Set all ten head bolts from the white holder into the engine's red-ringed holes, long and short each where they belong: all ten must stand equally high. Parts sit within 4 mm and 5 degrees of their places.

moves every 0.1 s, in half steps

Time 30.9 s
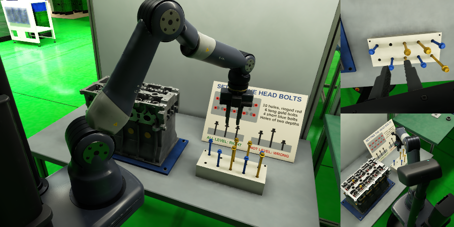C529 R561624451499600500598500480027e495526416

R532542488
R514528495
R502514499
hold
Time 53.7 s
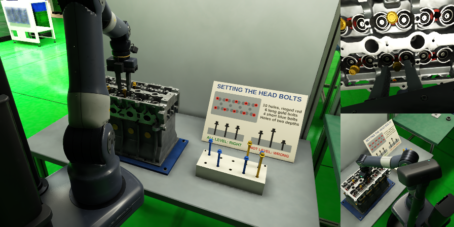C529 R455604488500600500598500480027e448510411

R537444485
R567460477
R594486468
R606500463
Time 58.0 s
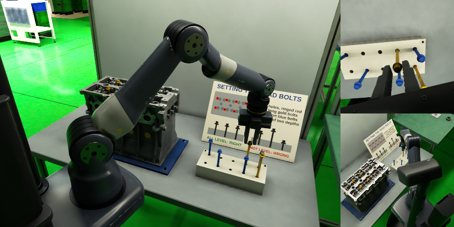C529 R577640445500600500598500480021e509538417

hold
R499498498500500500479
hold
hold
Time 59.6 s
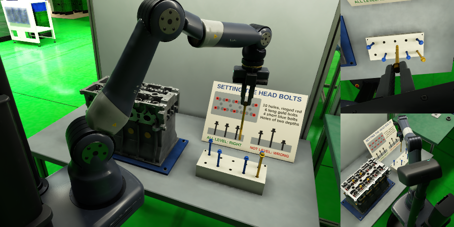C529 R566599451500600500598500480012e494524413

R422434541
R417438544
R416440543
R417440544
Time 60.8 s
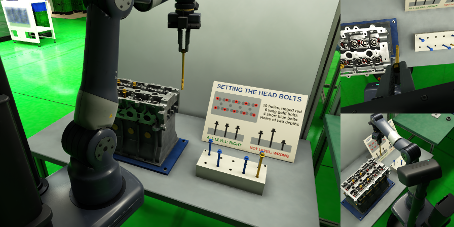C529 R511562482501600500598499480012e463512413

R405480551
R405492551
R405500551
R408510549
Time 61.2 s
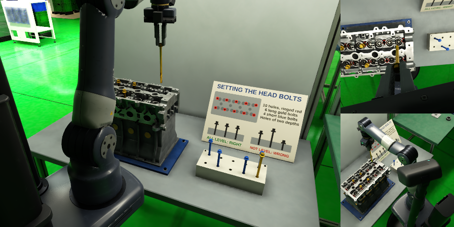C529 R490560494501600500598499480012e458512416

R430534537
R452554522
R479548509
R493534502
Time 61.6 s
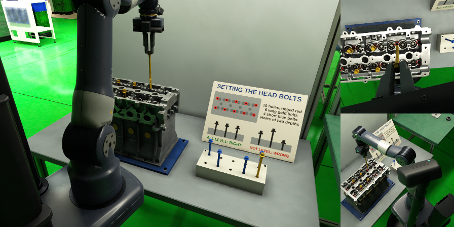C529 R481570499500600500598500480012e455512418

R501516498
hold
hold
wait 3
R503498497
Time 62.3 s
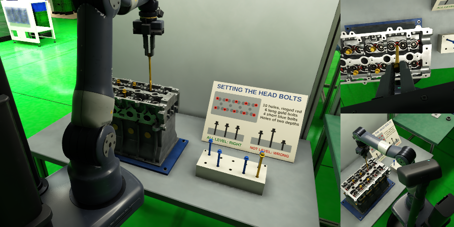C529 R481572499500600500598500480012e455512418

hold
hold
hold
R502506499
R502514499498500501500
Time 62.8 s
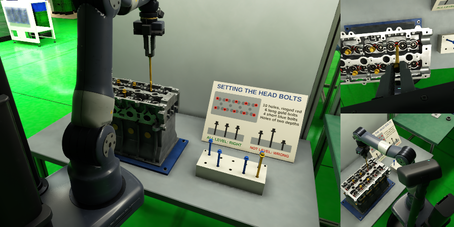C529 R481573499500600500598500480012e455512418

R501518498
R501520498500500500500
R501522498
R501524498
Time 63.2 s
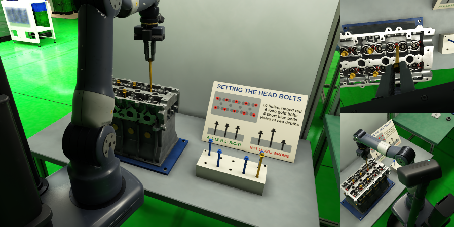C529 R481578499500600499598500480012e456513419

R501526498
R501526498
R501524498
R501522498
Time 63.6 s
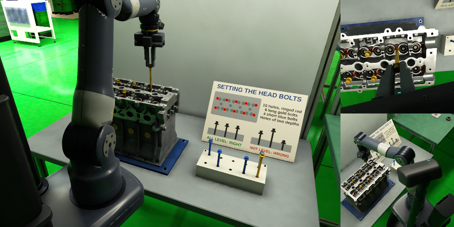C529 R481584499500600499598500480012e456513419

R501522498
R501524498
R501530498
R501536498
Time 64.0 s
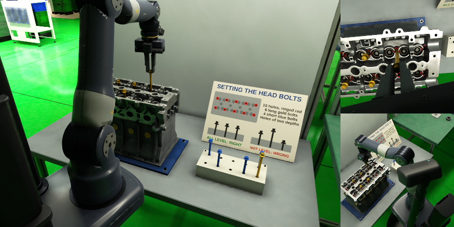C529 R481590499500600499598500480012e456513420

R501542498
R501542498
R501534498
R501520498
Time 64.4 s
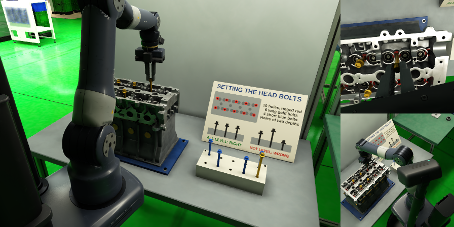C529 R481599499500600499598500480012e457514422

hold
R501500498
hold
hold
R501520498
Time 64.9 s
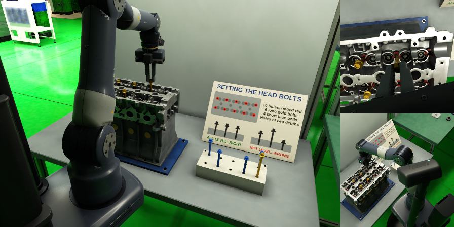C529 R481600499500600500598500480012e457514423

R501538498
R501534498
R501520498500500500515
hold
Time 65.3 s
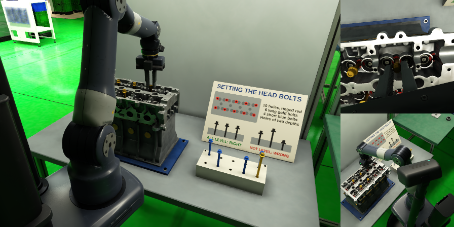C529 R481607499500600499598500480021e457515425

R501502498
hold
R501496498
R501486498
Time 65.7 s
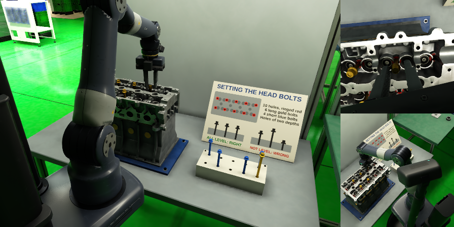C529 R481606499500600499598500480027e457515425

R501474496
R511456489
R529446479
R554462461
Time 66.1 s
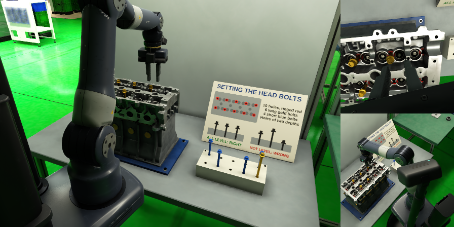C529 R485597496500600500598500480027e457514421

R577484446
R587498439
R590504438
R588508437
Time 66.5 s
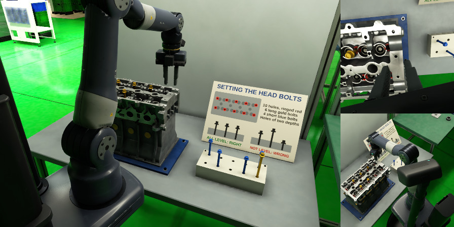C529 R504597483499600500598501480027e461512415

R587508439501500498500
R587512439
R587518439
R585526440
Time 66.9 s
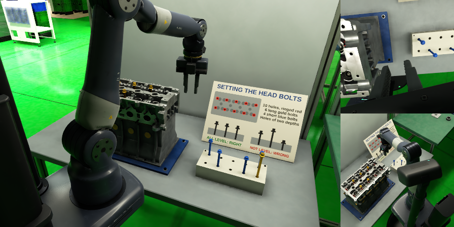C529 R523600469500600500598500480027e467513412

R585530440
R582532442
R582534442
R582534444
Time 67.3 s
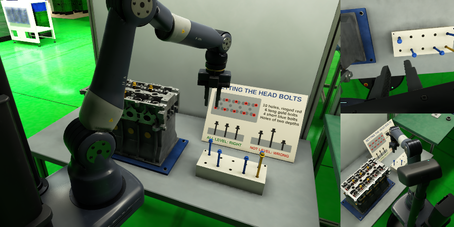C529 R541608456499600500598501480027e476515412

R582532444
R582532442
R580532443
R582534444
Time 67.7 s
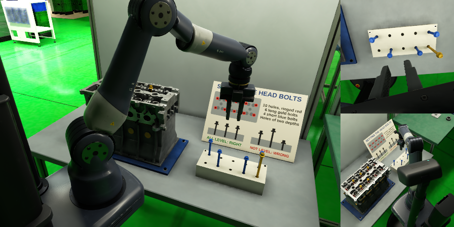C529 R560615443499600500598501480027e488521411

R582534442
R580534441
R579536445
R567542454501500498500
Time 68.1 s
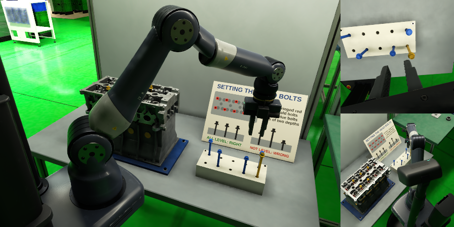C529 R577624431500600500598500480027e502529408

R552546462
R529536479
R511526491
R501512498
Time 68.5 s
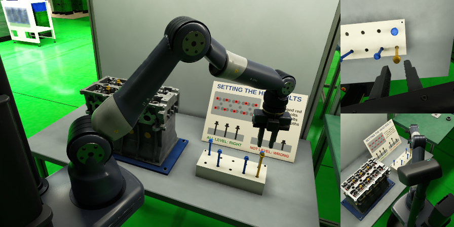C529 R583631427500600500598500480027e509535407

hold
hold
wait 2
R498498501
hold
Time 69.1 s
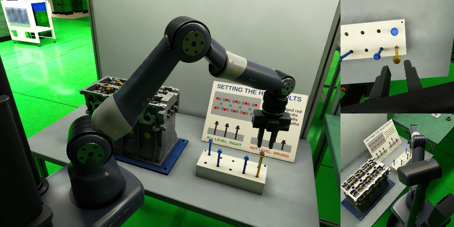C529 R583631427500600500598500480027e509535407

hold
hold
R498506499
R498516499
R498530499
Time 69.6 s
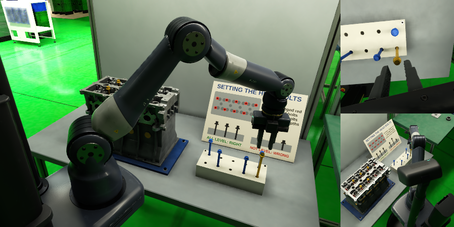C529 R583633427500600500598500480027e510536407

R498538499500500500494
R498532499
R498520499
R498508499
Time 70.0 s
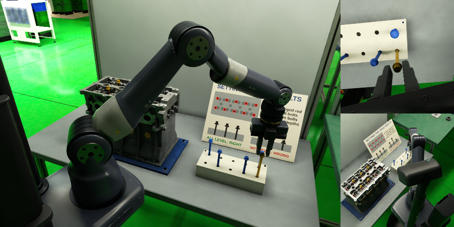C529 R583640427500600500598500480021e512538408

hold
hold
R498498499500500500479
hold
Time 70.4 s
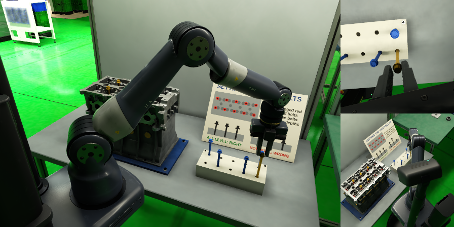C529 R583640427500600500598500480014e512538408

hold
hold
R498492499
R498480499
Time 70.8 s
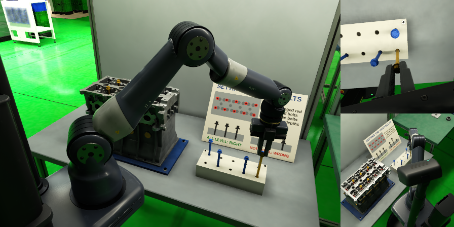C529 R583639427500600500598500480012e512538408

R500458500
R500432500
R496410499
R491398502
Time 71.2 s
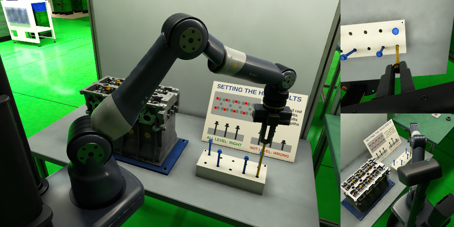C529 R582623427500600500598500480012e508533407

R479396507
R465396515
R446408523
R429422530
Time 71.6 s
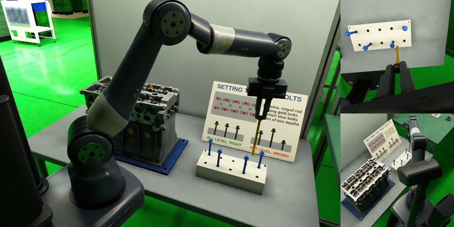C529 R573602432500600500598500480012e497524406

R420434536
R415442539
R412446540
R410446540
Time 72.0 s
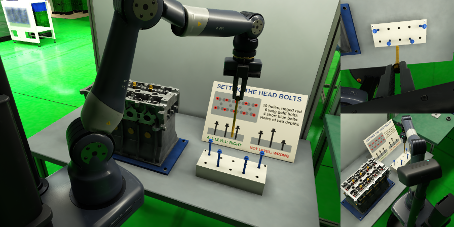C529 R555590441501600500598499480012e481516405

R413446538
R412446540
R412448540
R412448540
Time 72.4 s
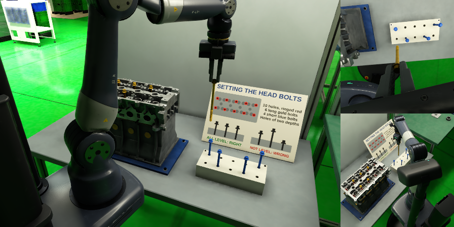C529 R535578450501600500598499480012e467511403

R410446542
R412444542
R414448541
R410450542
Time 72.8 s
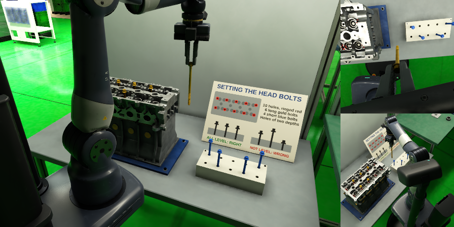C529 R516566460501600500598499480012e457509400

R410458542
R407468543
R405478544
R402488546
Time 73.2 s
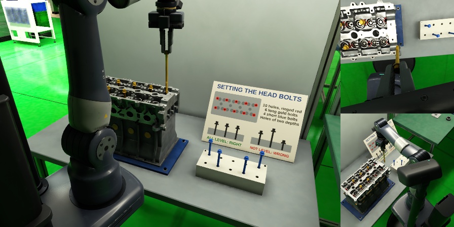C529 R495560469501600500598499480012e452508397

R400496545
R400504545
R414522541
R440548529
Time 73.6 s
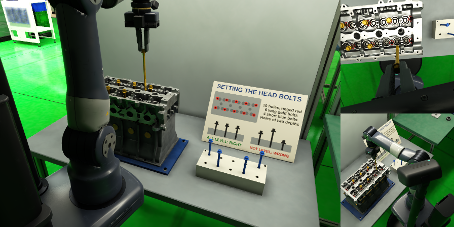C529 R475563479501600500598499480012e449508398

R466556518
R490542508
R500524500
hold
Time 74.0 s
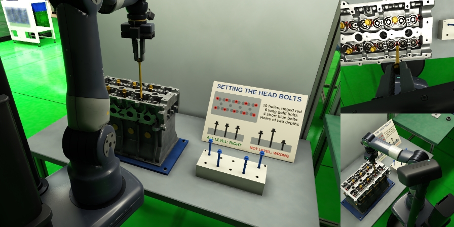C529 R472572480500600500598500480012e449508399

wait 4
R502500499
hold
R502500499
hold
hold
R500506500
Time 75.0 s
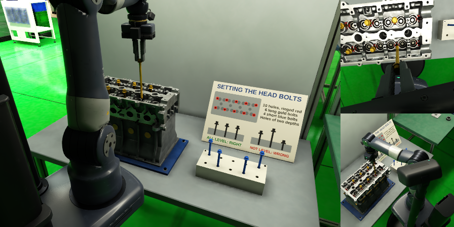C529 R473572480500600500598500480012e449508399

R499514502
R500518500
R501520498
R501522498
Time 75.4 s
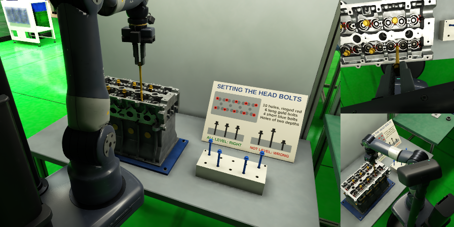C529 R473576481500600500598500480012e449508400

R501526498
R501526498
R501526498
R502524499
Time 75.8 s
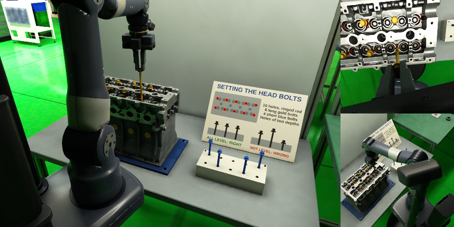C529 R473582480500600500598500480012e450508400

R502524501
R501522498
R501524498
R501530498
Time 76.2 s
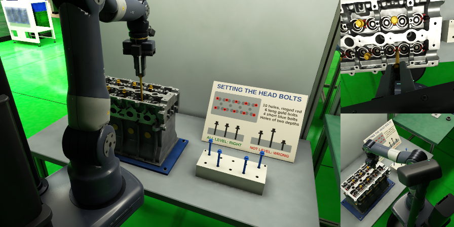C529 R473587481500600500598500480012e450508402

R500536500
R501542498
R501542498
R501534498
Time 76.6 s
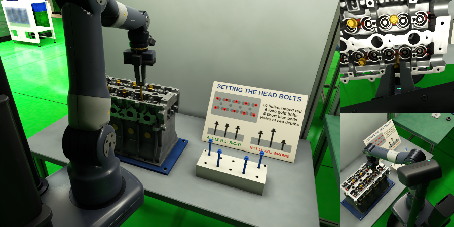C529 R473596481500600500598500480012e451509404

R501520498
hold
hold
hold
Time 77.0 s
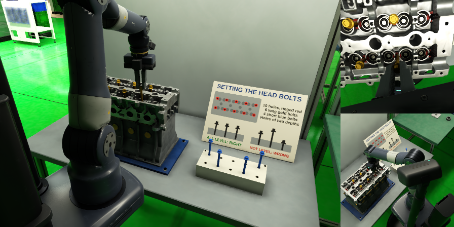C529 R473599481500600500598500480012e451509405

R500520500
R502540501
R502536499
R501520498502500501515
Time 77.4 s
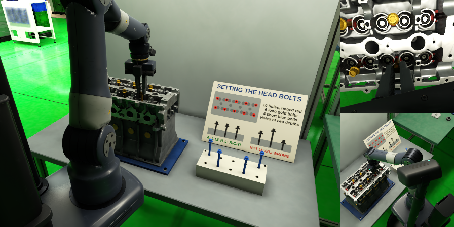C529 R473606481500600500598500480012e452509408

R501510498
hold
hold
R501498498
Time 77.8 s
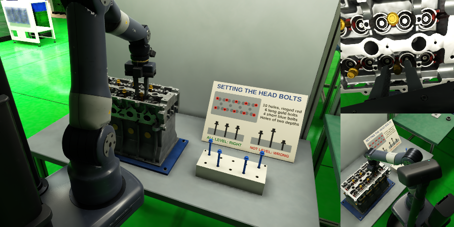C529 R473607481500600500598500480027e452509408

R501488498
R502474499
R512458495
R527448491
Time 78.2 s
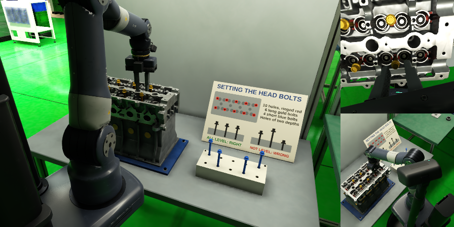C529 R475600480500600501598500480027e451509406

R559460483
R586482474
R597498471
R599504471
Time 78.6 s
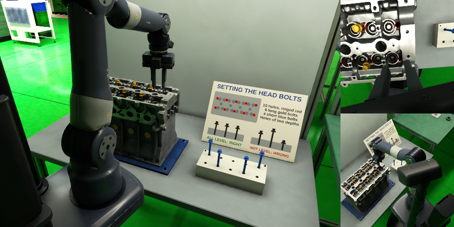C529 R493596475499600501598501480027e454509404

R599508471
R600514469
R595526472
R590542473
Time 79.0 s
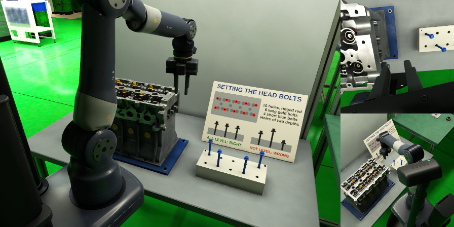C529 R514601468499600501598501480027e462511408

R579558476
R572570478
R567578481
R563578482
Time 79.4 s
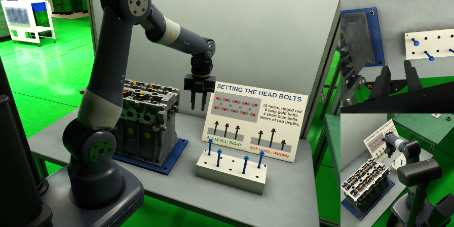C529 R530617464499600500598501480027e473515414

R561580482
R556580484
R545576486
R532564490
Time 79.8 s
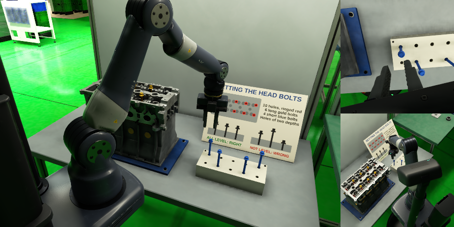C529 R541634460499600500598501480027e486522420

R518548495
R507530496
R501512498
hold
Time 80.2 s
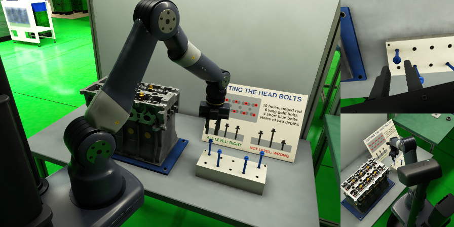C529 R543639460500600500598500480027e491526422

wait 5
R498498499
hold
hold
hold
R499506498
R499516498
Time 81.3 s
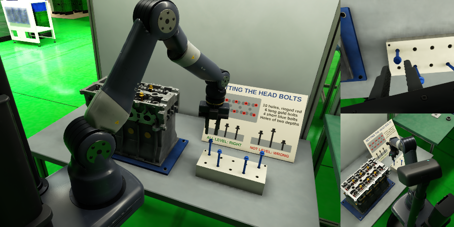C529 R542640460500600501598500480027e490526422

R500528500
R500536500500500500494
R500532500
R499518498
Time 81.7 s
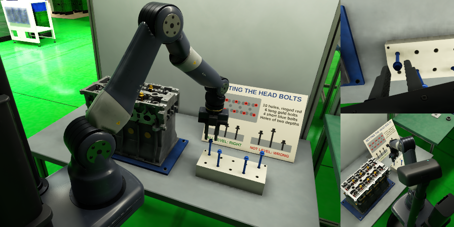C529 R543647460500600500598500480027e494529424

R499508498
hold
hold
R500498500500500500479
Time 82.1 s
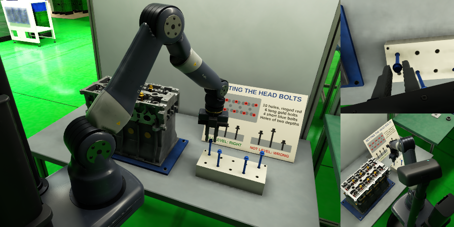C529 R542648460500600500598500480021e494529425

hold
hold
hold
R499498498
R499488498
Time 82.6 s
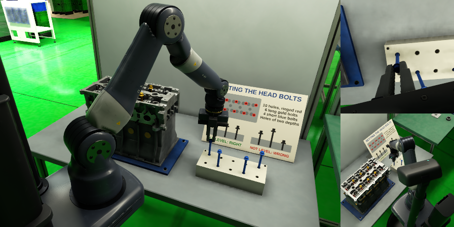C529 R542648460500600500598500480012e494529425

R499472498
R498448499
R498426499
R496406501
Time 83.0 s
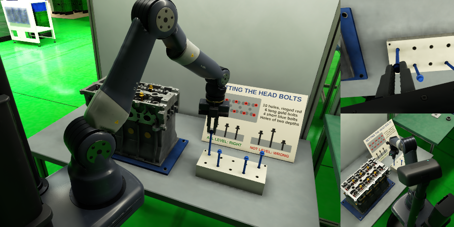C529 R542635460500600500598500480012e489525421

R491398504
R479398509
R469400516
R459406522
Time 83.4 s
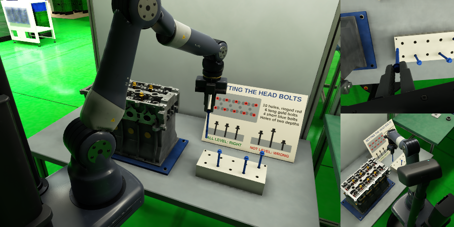C529 R537612463500600500598500480012e479517416

R451408526
R447412527
R447410527
R449412527
